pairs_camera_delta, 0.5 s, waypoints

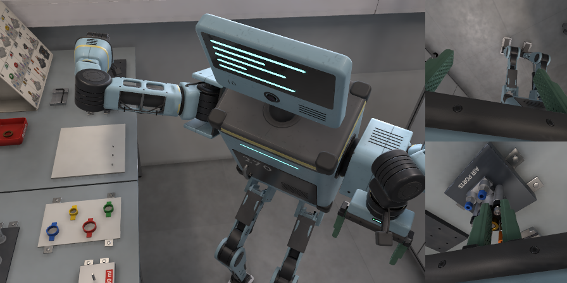R -419 -204 1513, -15 61 77, -38 69 -62, 14. L 318 215 838, -3 75 66, -85 -37 38, 110. Base. Camera 951, 3 -75 -66

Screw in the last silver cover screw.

R: position x=-3 y=+2 z=-2 rotation rx=-8.9 ry=+35.0 rz=+43.9 grip=-14 | L: position x=+0 y=+0 z=+0 | base forward=+0 left=+0 turn_left=+0.0
